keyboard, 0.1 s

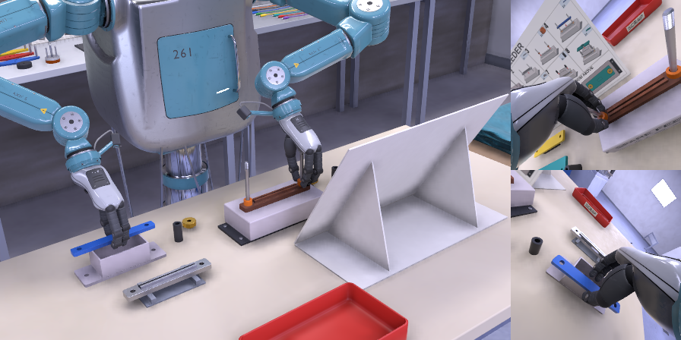R -294 654 1062, 0 100 0, 56 0 -83, 32, tips 15 23 125, 24 70 126, 6 71 126. L 82 637 1243, 1 100 0, -67 0 74, 13, tips 15 -28 125, 24 -57 126, 7 -55 126. Base. Camera 713, -1 44 90, 100 3 0

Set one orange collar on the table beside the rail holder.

R> x1 L> x13 thumb 0 -6 -2 index -1 2 -1 middle -1 2 -1
